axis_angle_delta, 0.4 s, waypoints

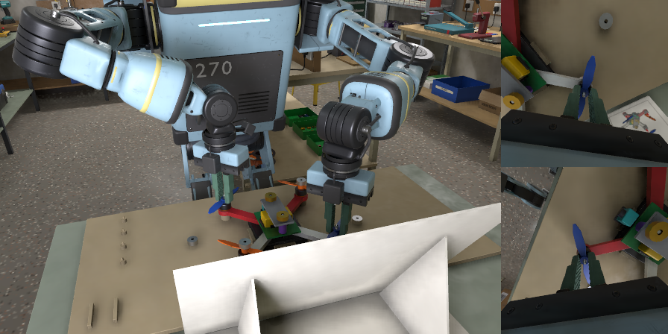R 369 -96 68, 0 0 -100, 72 70 0, 15. L 551 87 66, 0 0 -100, 71 70 0, 16. Base. Camera 1126 -220 525, -87 21 -45, 26 96 -4

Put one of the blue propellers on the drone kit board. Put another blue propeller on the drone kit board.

right position: 0.0 0.0 0.7; gripper: 0.6
left position: 0.1 -0.1 0.8; gripper: 0.6
base: 0.0 0.0 0.0
